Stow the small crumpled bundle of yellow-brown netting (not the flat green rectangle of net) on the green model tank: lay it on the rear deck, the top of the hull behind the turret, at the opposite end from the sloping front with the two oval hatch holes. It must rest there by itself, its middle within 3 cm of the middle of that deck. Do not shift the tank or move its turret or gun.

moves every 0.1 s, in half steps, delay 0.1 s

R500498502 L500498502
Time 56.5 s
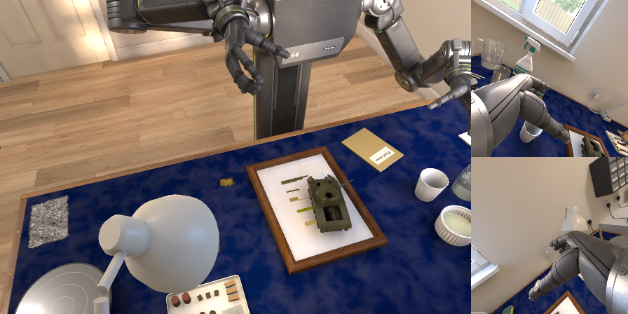C549 R513585379578536449446497416081t513490603i518589604m503590605r489590602l476588586e430594457 L620638399427532440436499577081t513510603i518411604m503411605r489410602l476412586e645678497

Rm500499500
Ri498500500m500484499r500491501l500498501
Ri496500500m500463488r500464495l502480506
Ri496500500m501453468r502447473l505455497
Ri497500500m502466463r502458456l506449473 L502500502
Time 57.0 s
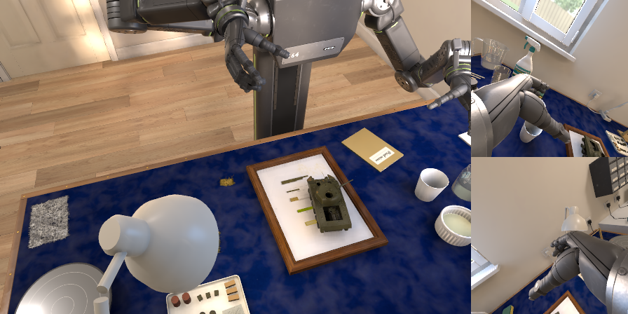C549 R512585378578536449446498416068t513490603i514589604m504551592r489552595l478564591e430594457 L620638399427532440436499577081t513510603i518411604m503411605r489410602l476412586e645678497

Rr502481463l503469461
Rl502491469
Rm500499495l500500489
Rm500500496r500501496l501501496
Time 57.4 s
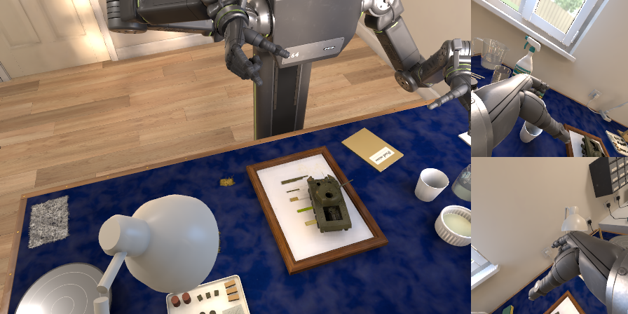C549 R512585378578536449446497416060t513489603i513589604m505536565r491533558l482532552e430594457 L620638399427532440436499577081t513510603i518411604m503411605r489410602l476412586e645678497

R495508503t500506501i500495501r500501497
R485522504500498502500t500511501i500489501
R467544503501494506500t500512501i500488501l500500499
R451564502504490511500t500512500i500487500
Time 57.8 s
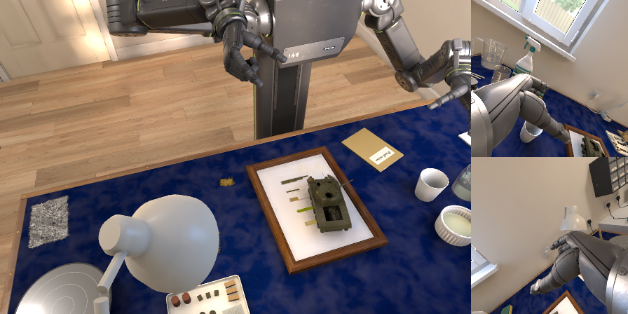C549 R510589379578537450447497415045t513500605i513578605m505537563r492534556l482533550e428600457 L620638400427532440436499577081t513510603i518411604m503411605r489410602l476412586e645678497

R440584504506486515500t500512500i500489500
R438596510507484517500t500507500
R437604514507482519500t501522497i502479497m500500498r500500498l500500498e518680513
R437606516507482521500t500503500i500498500m501500500r500501500l500499500
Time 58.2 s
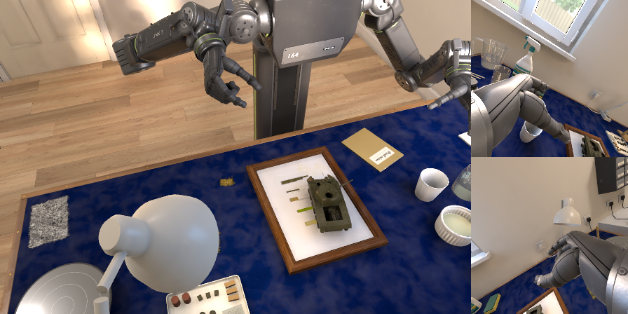C549 R499605380578546459455495411023t513514604i513563605m505537562r492534555l482533549e428631457 L620638399427532440436499577081t513510603i518411604m503411605r489410602l476412586e645678497

R438608518508480524500t501514498i501487498m500500499r500500499l500500499
R439608522508480526500t500492501i499509501m500500501r500500501l500500501e518590560
R441610525510478526500t499493501e511562569
R443608525510478526500t499491501e508550570
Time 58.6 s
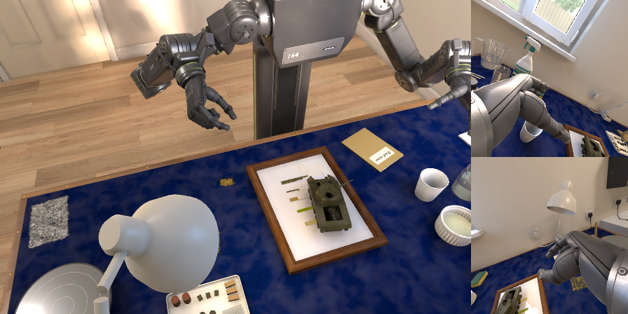C549 R489624383575559470468494406022t513515605i513563605m505536562r492534555l482533550e431650466 L620638399427532440436499577081t513510603i518411604m503411605r489410602l476412586e645678497

R445610527510478526500e511542567
R449610528508478526500e505524570
R452612531508480524500e505518570
R458612533509482522500e509518564
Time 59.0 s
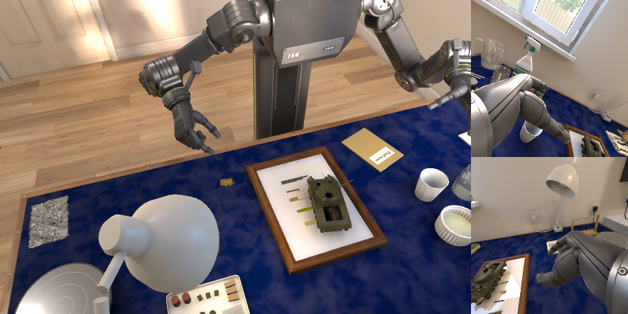C549 R479644388569570483481495402027t512512605i513567605m505537562r492534555l482533550e433656479 L620638399427532440436499577081t513510603i518411604m503411605r489410602l476412586e645678497

R463612536507482521500e516524562
R467614539507484519500
R475610540506488515500
R485602540
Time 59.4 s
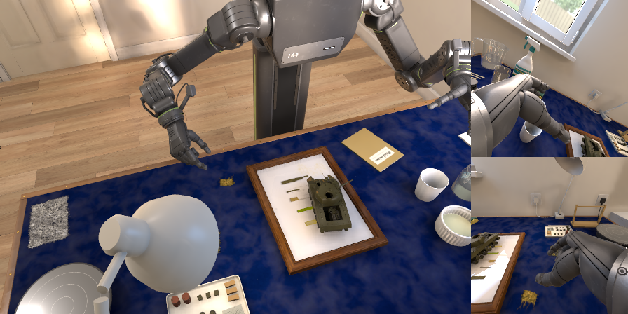C549 R473664395562578492491497400027t512512605i513567605m505537562r492534555l482533550e436661490 L620638399427532440436499577081t513510603i518411604m503411605r489410602l476412586e645678497

R496584534501496506500
R502562527
R503536519
R502516511
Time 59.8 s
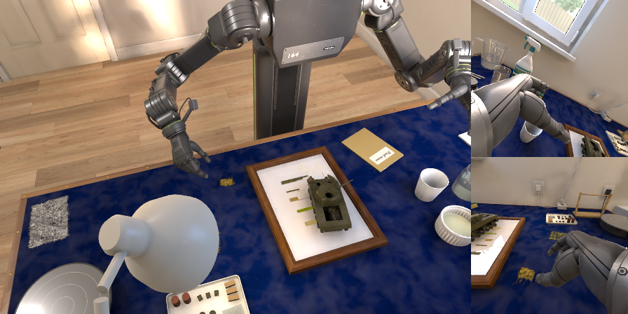C549 R472677400560580493493497400027t512512605i513567605m505537562r492534555l482533550e441665497 L620638399427532440436499577081t513510603i518411604m503411605r489410602l476412586e645678497

hold
R502500502
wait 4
R501496504
hold
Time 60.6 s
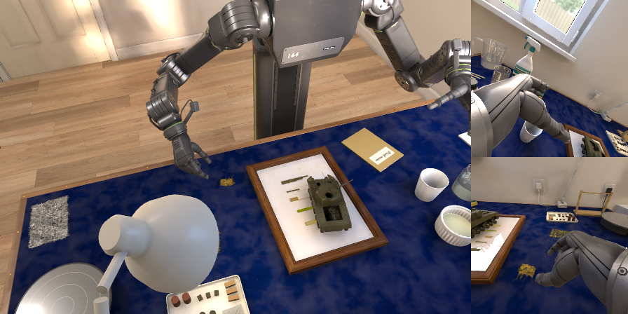C549 R472678400560580494493497400027t512512605i513567605m505537562r492534555l482533550e441665498 L620638399427532440436499577081t513510603i518411604m503411605r489410602l476412586e645678497

hold
R500498502
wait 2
R514506500
R529514499
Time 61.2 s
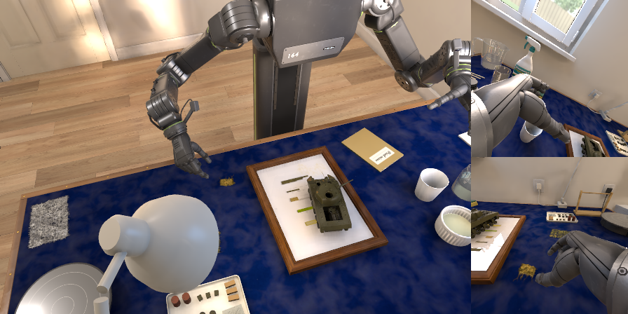C549 R473678400560580494493497400027t512512605i513567605m505537562r492534555l482533550e441665498 L620638399427532440436499577081t513510603i518411604m503411605r489410602l476412586e645678497

R547530496
R556540495
R549548496
R537546498
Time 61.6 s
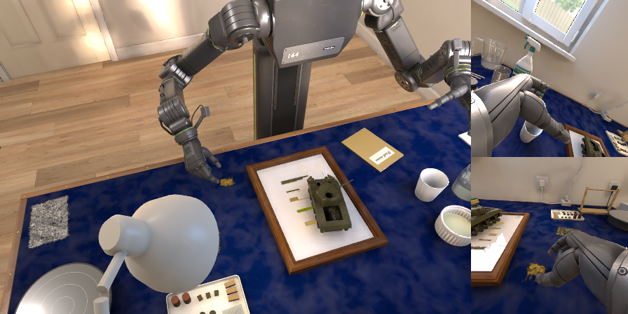C549 R481684399560580494493497400027t512512605i513567605m505537562r492534555l482533550e444668497 L620638399427532440436499577081t513510603i518411604m503411605r489410602l476412586e645678497

R520538499
R512528502
R506516501
hold
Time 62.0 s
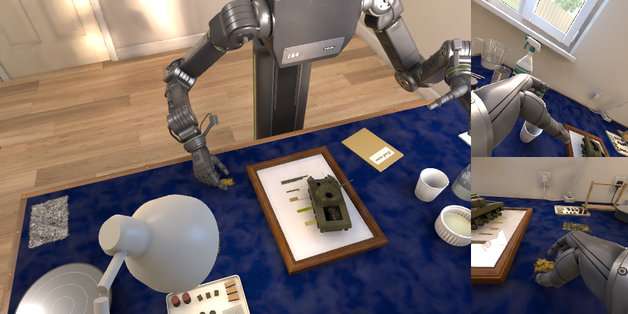C549 R484690399560580494493497400027t512512605i513567605m505537562r492534555l482533550e446670497 L620638399427532440436499577081t513510603i518411604m503411605r489410602l476412586e645678497

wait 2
Rt500504500i500497500
Rt500507500i500495500
hold
R500500502t500505500i500495500
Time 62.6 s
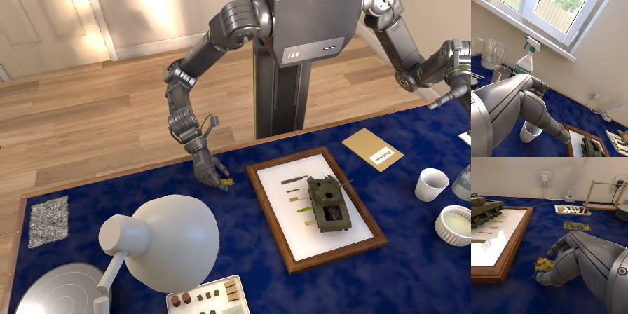C549 R484690399560580494493497400021t513516605i513563605m505537562r492534555l482533550e446670497 L620638399427532440436499577081t513510603i518411604m503411605r489410602l476412586e645678497

Rt500505500i500495500
Rt500505500i500495500
Rt500505500i500495500
Rt500505500i500495500
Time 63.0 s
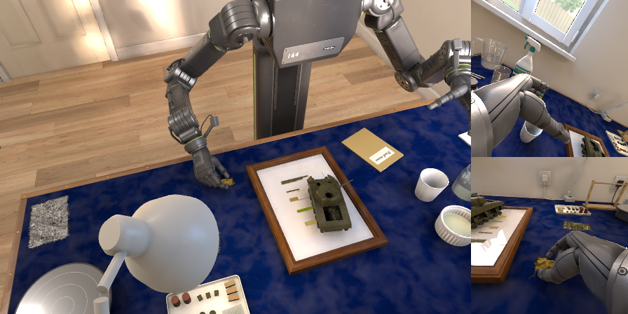C549 R484690399560580494493497400012t513522605i513557605m505537562r492534555l482533550e446670497 L620638399427532440436499577081t513510603i518411604m503411605r489410602l476412586e645678497

Rt500505500i500495500
Rt500505500i500495500
Rt500506500i500495500
Ri500495500
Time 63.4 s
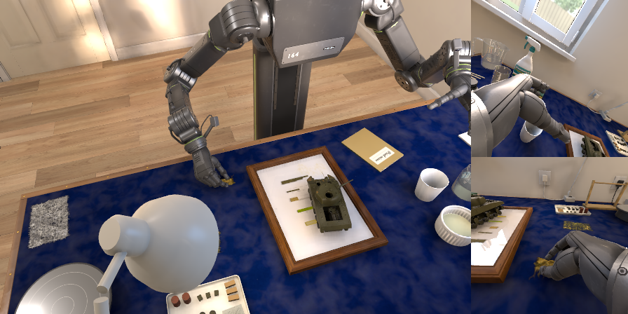C549 R484690399560580494493497400003t513528605i513552606m505537562r492534555l482533550e446670497 L620638399427532440436499577081t513510603i518411604m503411605r489410602l476412586e645678497

Rt501510497i502491497
Rt503525488i505476488m500500498r500500498l501500498
R500496502t504532482i506470482m500500497
R500484502t503528485i505473485r500500497
